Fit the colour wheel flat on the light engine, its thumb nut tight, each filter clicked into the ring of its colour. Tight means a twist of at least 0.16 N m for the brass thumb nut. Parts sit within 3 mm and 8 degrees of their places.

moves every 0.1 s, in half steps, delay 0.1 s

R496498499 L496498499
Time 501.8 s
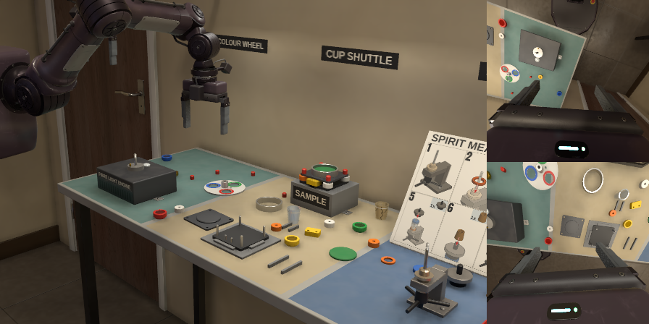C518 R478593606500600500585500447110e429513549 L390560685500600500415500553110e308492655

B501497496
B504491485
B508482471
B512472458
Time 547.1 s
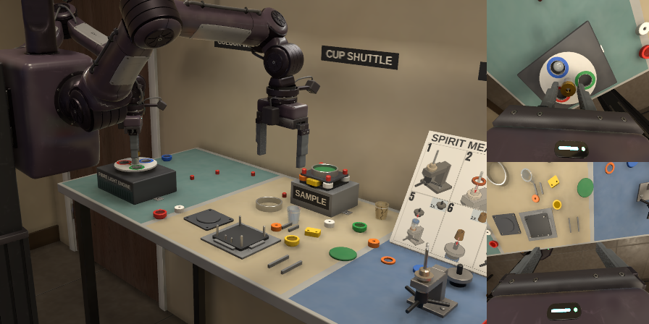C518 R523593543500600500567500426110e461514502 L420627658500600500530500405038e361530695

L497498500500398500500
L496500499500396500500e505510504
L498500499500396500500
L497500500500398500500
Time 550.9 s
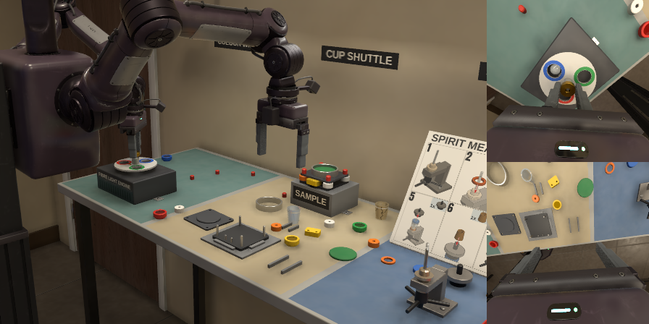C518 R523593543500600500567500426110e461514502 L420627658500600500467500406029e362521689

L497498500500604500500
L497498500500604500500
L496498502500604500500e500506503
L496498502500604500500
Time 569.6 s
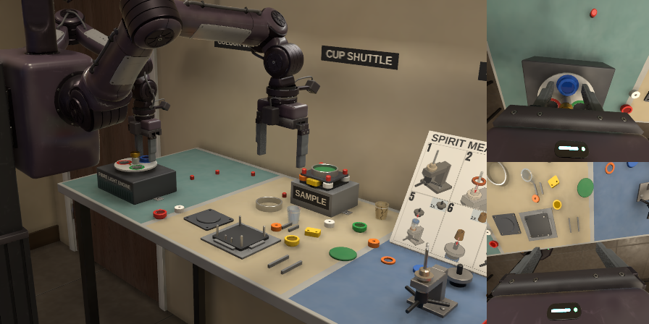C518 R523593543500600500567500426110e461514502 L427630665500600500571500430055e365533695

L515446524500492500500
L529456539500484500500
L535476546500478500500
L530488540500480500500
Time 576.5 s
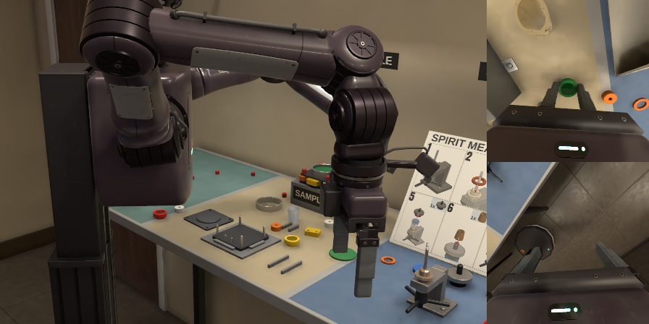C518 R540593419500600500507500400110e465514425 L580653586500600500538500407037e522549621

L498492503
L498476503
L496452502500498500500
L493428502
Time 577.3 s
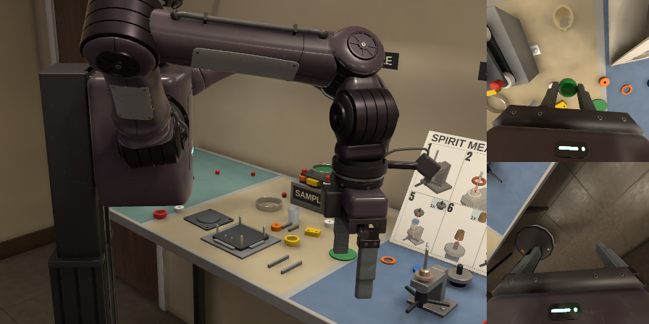C518 R540593419500600500507500400110e465514425 L569632591501600500552500414037e512538634

L408452546500464503500
L408454544500464503500e430476557
L412460542500468503500e429476549
L420466537500472503500e433486543
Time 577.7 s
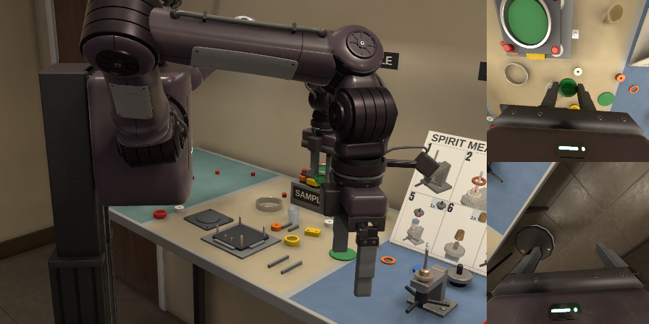C518 R540593420500600500507500400110e465514425 L550622601501600500572500431037e496534649

L436474529500476500500e446488529
L456480522500484500500e461486516
L475490514500490503500e482494507
L489496504
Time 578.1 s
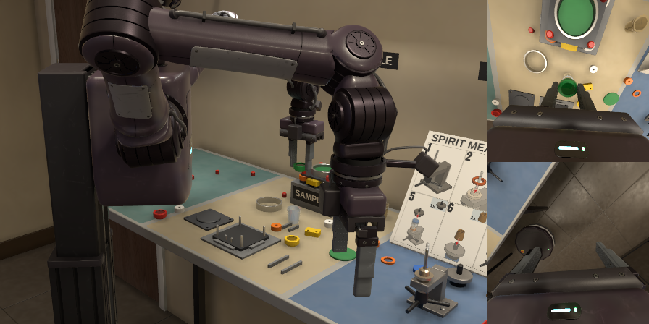C518 R540593420500600500507500400110e465514425 L540618606500600500581500441037e487532654

hold
hold
hold
B498501503
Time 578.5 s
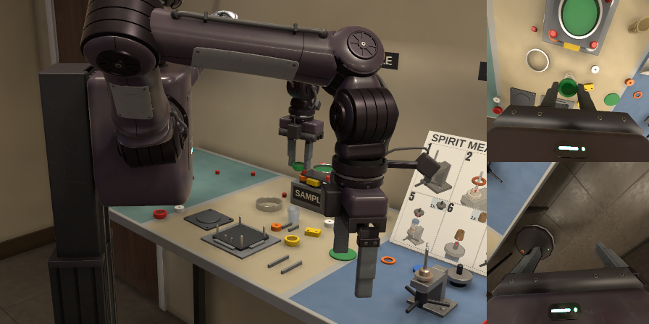C518 R540593420500600500507500400110e465514425 L540618606499600501581501441037e487532654

B494502511
B487505524
B479507537
B473509548
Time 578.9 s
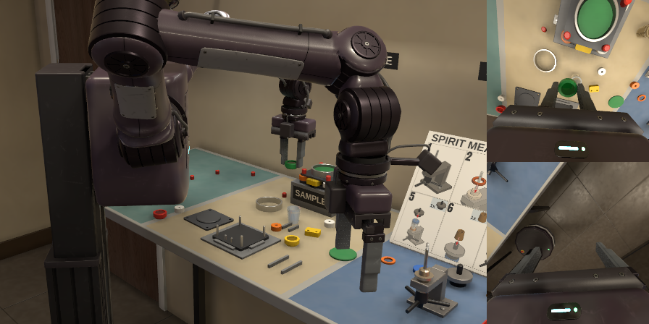C518 R543594428500600500514500401110e466514428 L531618614499600501585501447037e473532658

B468510557
B464512565
B460513571
B458513574
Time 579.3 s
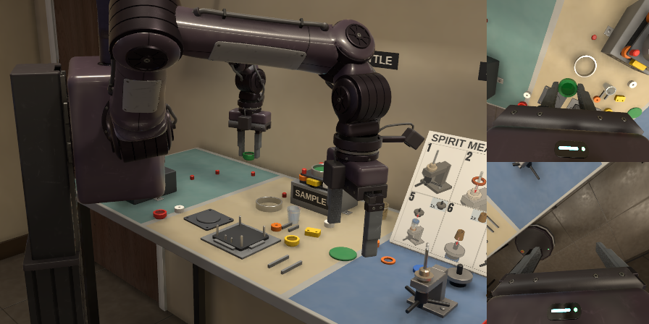C518 R545593453500600500533500406110e471514439 L497618633499600500593501464037e433532666

B458512575
B459512574
B460512571
B463512565
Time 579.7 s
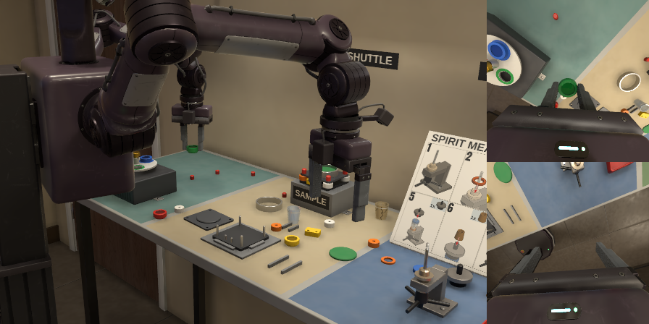C518 R542593482500600500553500415110e474514451 L455618647500600500599500486037e386532664

B468511558
B474509548
B479507538
B486505526
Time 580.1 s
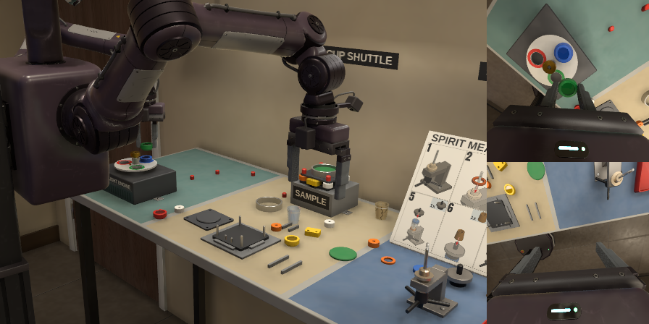C518 R536593501500600500566500424110e474514461 L425618651500600500600500501037e355532657

B493502513
hold
hold
hold
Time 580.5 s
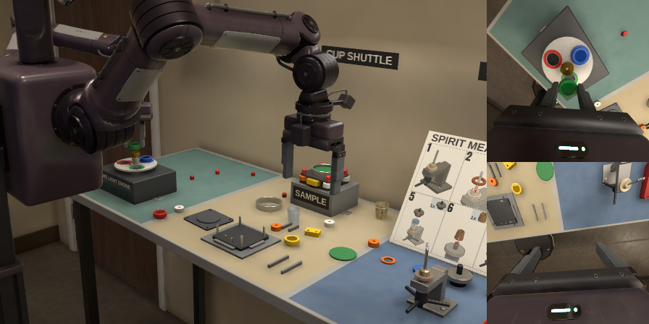C518 R536593504500600500567500426110e474514462 L422618651499600500600501503037e350532655

hold
hold
L494504495500486500500
L499510492500474500500
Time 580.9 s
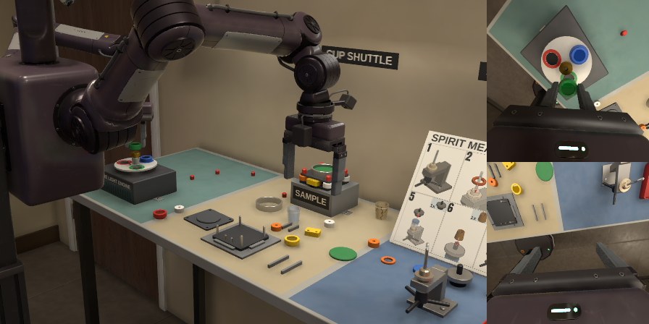C518 R536593503500600500567500426110e474514461 L421618650499600500600501508037e350532656

L500512490500470500500
L497510490500474500500
L496504495500484500500
L497500498
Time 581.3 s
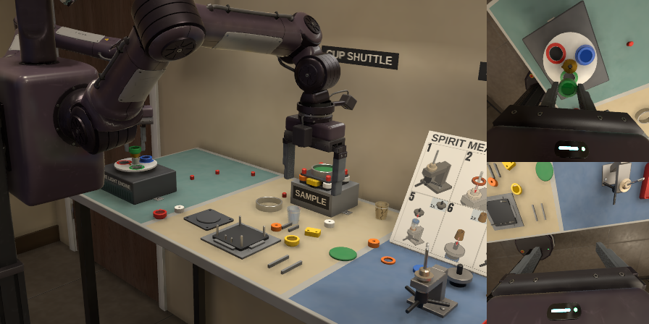C518 R536593503500600500567500426110e474514461 L422620649499600500597501525037e351534656

hold
hold
L502514501
L503530500
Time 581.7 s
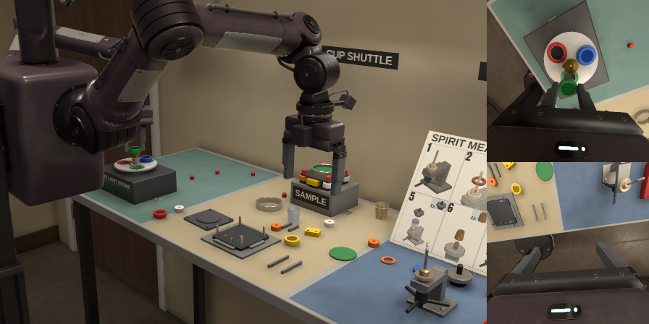C518 R536593503500600500567500426110e474514461 L422621649499600500597501526037e351534657

L500542500
L497546500
L498536499e511510506
L498522499e508504503
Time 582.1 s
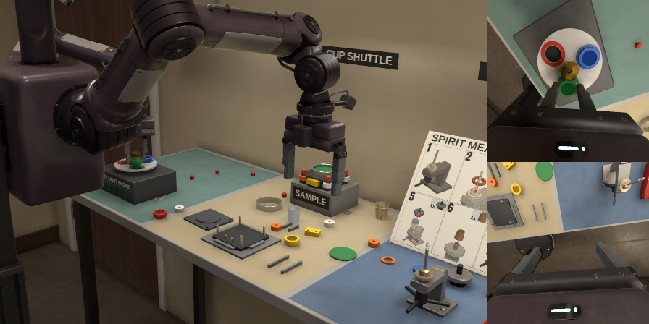C518 R536593504500600500567500426110e474514461 L422631649499600500597501526037e354537658

L498516499e506502502
L496516499
L497510500
L497506500
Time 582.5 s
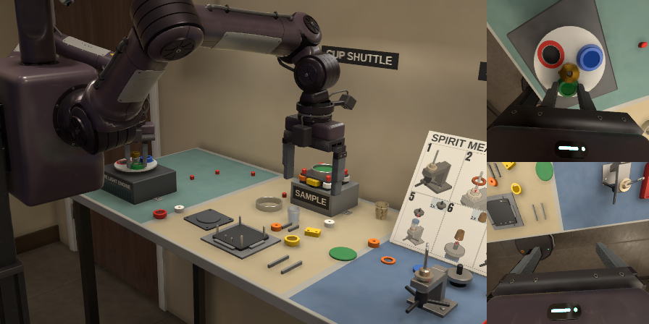C518 R536593503500600500567500426110e474514461 L422633649499600501597500526037e354538658

L497502500
L497498500
hold
hold
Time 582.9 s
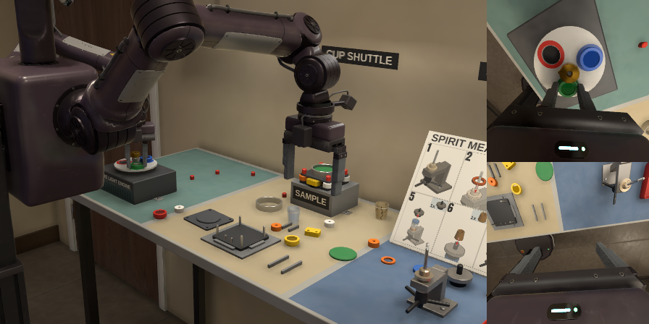C518 R536593503500600500567500426110e474514462 L422633649499600500597501526037e354538658

hold
hold
L497498500500500500517
hold
hold
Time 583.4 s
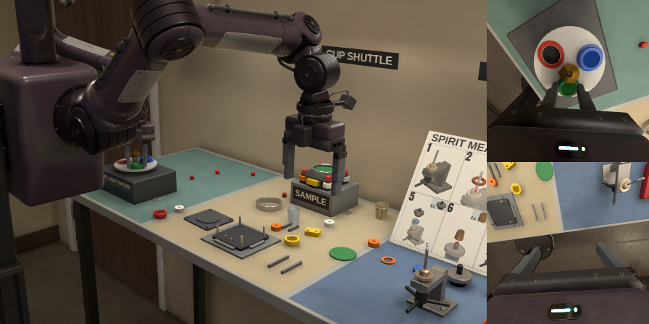C518 R536593503500600500567500426110e474514461 L422633649499600500597501526038e354538658

hold
hold
hold
L497496498
L497484498
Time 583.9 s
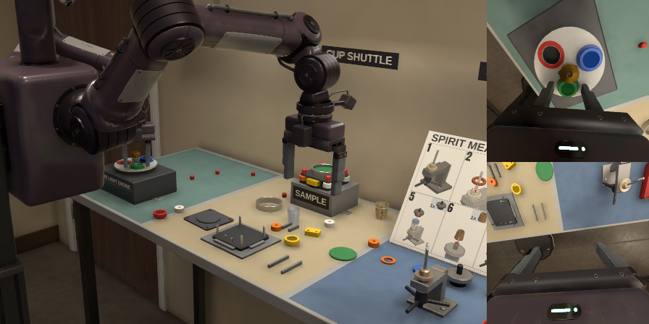C518 R536593503500600500567500426110e474514461 L422632649499600500597501526054e354538658

L500470497
L507462480
L517464460
L531488435
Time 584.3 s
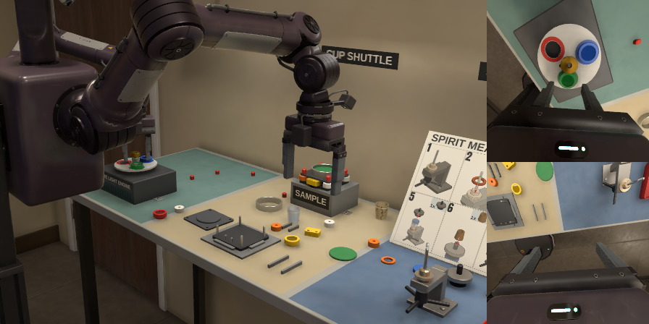C518 R536593503500600500567500426110e474514461 L425625643499600500597501526054e355535657

L542516417e574486498
L546532407e591492495
L546534407e596502492
L545534409e597508487
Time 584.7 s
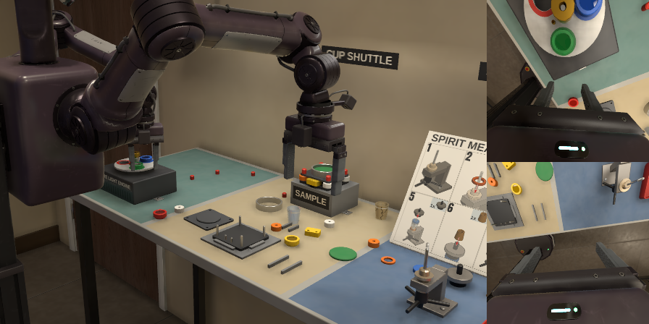C518 R536593503500600500567500426110e474514461 L435632622499600500597501526054e373533655

L544534411e597512480
L537532420
L529532434
L518530459
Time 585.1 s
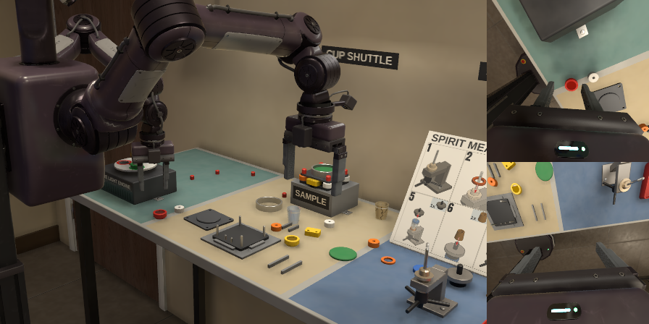C518 R536593503500600500567500426110e474514461 L443638607499600500597501526054e392536650

L506526482
L500514497
hold
hold
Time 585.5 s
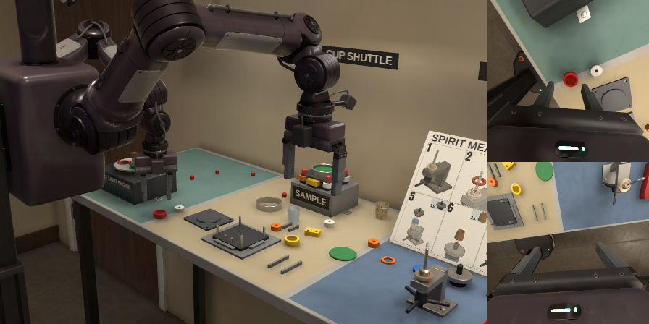C518 R536593503500600500567500426110e474514461 L444642605499600500597501526054e396539650

hold
L501510498
L504524501
L503538502
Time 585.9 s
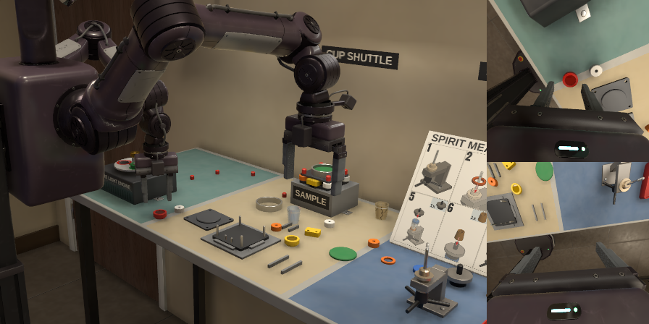C518 R536593503500600500567500426110e474514461 L445644605499600500597501526054e397540650

L503544502
L500538500e518518496
L498528499
L496514499
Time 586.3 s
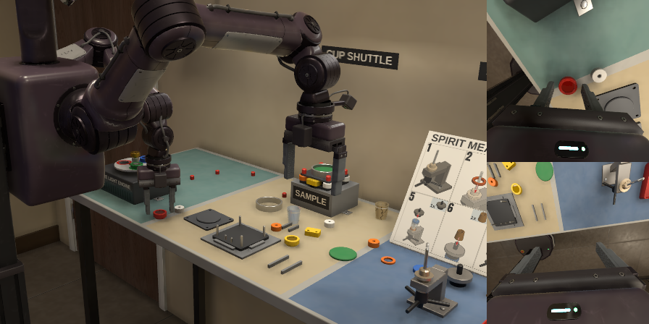C518 R536593503500600500567500426110e474513461 L445653605499600500597501526054e400545649

hold
hold
hold
L497500500500498500460
L497500500500498500460
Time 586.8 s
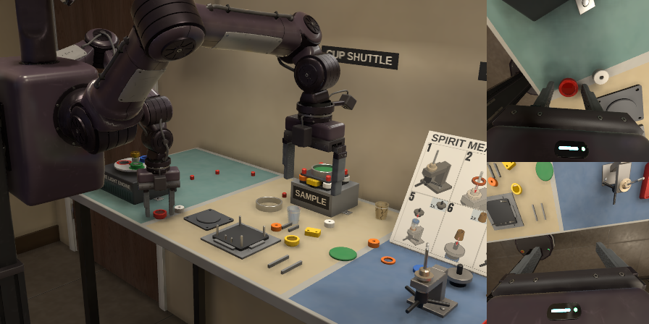C518 R536593503500600500567500426110e474513461 L445653605499600500596501526054e400545649

L498498499500500500460
hold
L497498500501500498460
L497500500501500498490
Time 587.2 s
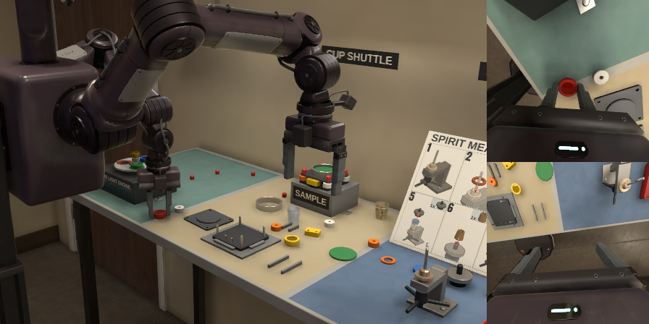C518 R536593503500600500567500426110e474513461 L445653605499600500596501526036e400545649

L497492500500500500490
L497478500500500500490
L497462500
L497446500
